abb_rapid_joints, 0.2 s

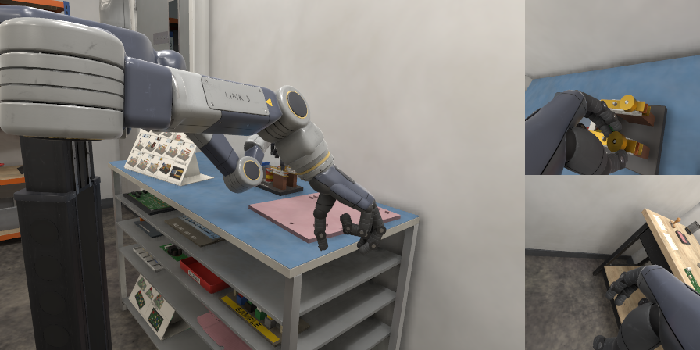R joints 65 98 -94 113 64 -60 58, 493 -241 175, 1 0 -100, 100 0 1, 49, tips 15 14 125, 24 79 126, 6 78 125, -10 40 66, -21 40 60. L joints 11 46 45 88 -47 -82 16, 417 585 113, 0 2 -100, -12 -99 -2, 24, tips 15 -28 125, 24 -67 125, 6 -66 125, -10 -41 66, -22 -39 60. Torso joints 618. Base. Camera 366 -797 428, -2 97 -25, 100 3 4
T_ROB_R: MoveAbsJ [64.8,97.6,-94.2,112.9,64.1,-60.1,57.7], vmax, fine, tool0;
T_ROB_R: g_MoveTo 49.1;
T_ROB_R: Set_thumb [15.0,14.4,124.5];
T_ROB_R: Set_index [23.9,78.7,125.6];
T_ROB_R: Set_middle [5.9,78.4,125.4];
T_ROB_R: Set_ring [-10.2,39.8,66.5];
T_ROB_R: Set_little [-21.1,39.6,59.7];
T_ROB_L: MoveAbsJ [11.0,46.1,44.8,87.6,-46.8,-82.4,16.4], vmax, fine, tool0;
T_ROB_L: g_MoveTo 24.0;
T_ROB_L: Set_thumb [15.2,-27.6,124.6];
T_ROB_L: Set_index [23.5,-66.7,125.4];
T_ROB_L: Set_middle [5.8,-66.4,125.2];
T_ROB_L: Set_ring [-9.8,-40.7,65.5];
T_ROB_L: Set_little [-21.6,-39.3,59.5];
Set_torso [618.1];
Set_base [0.0,0.0,0.0];

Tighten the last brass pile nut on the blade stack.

T_ROB_R: MoveAbsJ [64.8,97.6,-94.1,112.9,64.1,-60.1,57.7], vmax, fine, tool0;
T_ROB_R: g_MoveTo 49.2;
T_ROB_R: Set_thumb [15.1,14.2,124.5];
T_ROB_R: Set_middle [5.8,77.5,125.4];
T_ROB_R: Set_ring [-10.3,39.9,66.4];
T_ROB_R: Set_little [-21.7,39.6,59.1];
T_ROB_L: MoveAbsJ [13.9,44.3,45.5,90.9,-34.0,-82.1,-1.6], vmax, fine, tool0;
T_ROB_L: g_MoveTo 13.5;
T_ROB_L: Set_thumb [16.2,-37.6,122.6];
T_ROB_L: Set_index [23.5,-61.7,124.4];
T_ROB_L: Set_middle [5.8,-62.4,124.2];
T_ROB_L: Set_ring [-9.8,-40.7,65.7];
T_ROB_L: Set_little [-20.6,-39.3,58.5];
Set_base [-0.1,0.1,0.0];
